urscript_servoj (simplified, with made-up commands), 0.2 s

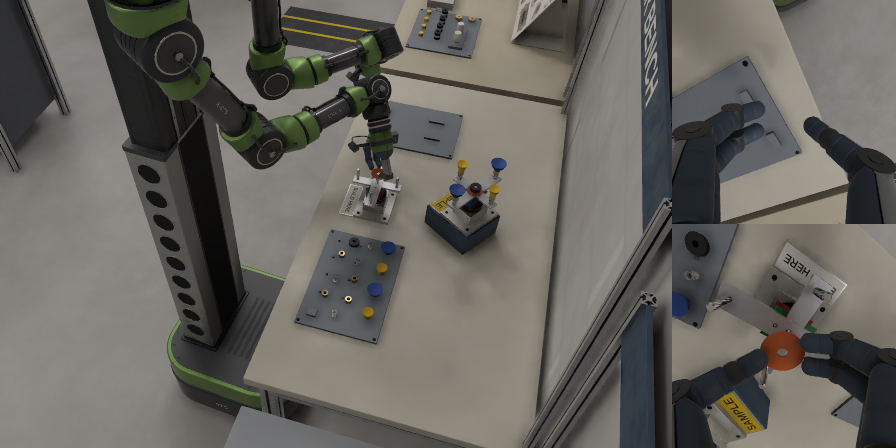R joints -60 21 70 -39 -103 -77, 389 172 137, 0 -1 -100, -66 76 -1, 26, tips 0 -22 129, 12 21 130, -12 22 130. L joints 46 -9 104 -40 -105 -81, 246 489 120, 0 0 -100, -89 46 0, 36, tips 0 27 145, 12 -26 147, -12 -26 146. Torso joints 841. Base. Camera 709 -1020 1374, -22 61 -76, 94 35 1
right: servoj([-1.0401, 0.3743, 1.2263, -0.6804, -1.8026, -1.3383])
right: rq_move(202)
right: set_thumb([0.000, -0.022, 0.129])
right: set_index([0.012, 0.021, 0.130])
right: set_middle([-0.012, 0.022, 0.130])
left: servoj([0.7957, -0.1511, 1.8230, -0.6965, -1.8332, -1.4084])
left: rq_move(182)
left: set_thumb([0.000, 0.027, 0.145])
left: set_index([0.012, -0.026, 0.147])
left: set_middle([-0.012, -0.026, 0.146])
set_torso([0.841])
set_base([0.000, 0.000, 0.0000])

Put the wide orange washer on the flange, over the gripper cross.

right: servoj([-1.0435, 0.3964, 1.1354, -0.6605, -1.7677, -1.2659])
right: rq_move(232)
right: set_thumb([0.000, -0.019, 0.127])
right: set_index([0.012, 0.019, 0.129])
right: set_middle([-0.012, 0.019, 0.129])
left: rq_move(183)
set_base([0.000, 0.000, 0.0003])
